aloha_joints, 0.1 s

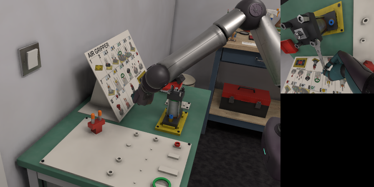R joints 12 43 40 91 97 -68 115, 634 -30 120, 61 -79 -12, -7 9 -99, 0, tips 16 38 124, 17 51 126, 7 45 63, -10 43 56, -22 42 51. Torso joints 634. Base. Camera 344 882 588, 27 -85 -46, -94 -33 6
[0.207, 0.758, 0.697, 1.593, 1.695, -1.194, 2.010, 0.00, 0.016, 0.038, 0.124, 0.017, 0.051, 0.126, 0.007, 0.045, 0.063, -0.010, 0.043, 0.056, -0.022, 0.042, 0.051, 0.634, 0.000, 0.000, 0.000]

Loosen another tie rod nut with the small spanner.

[0.234, 0.720, 0.734, 1.680, 1.645, -1.097, 1.959, 0.00, 0.016, 0.052, 0.119, 0.019, 0.039, 0.121, 0.007, 0.045, 0.062, -0.010, 0.043, 0.057, -0.021, 0.041, 0.052, 0.634, 0.000, 0.000, 0.000]
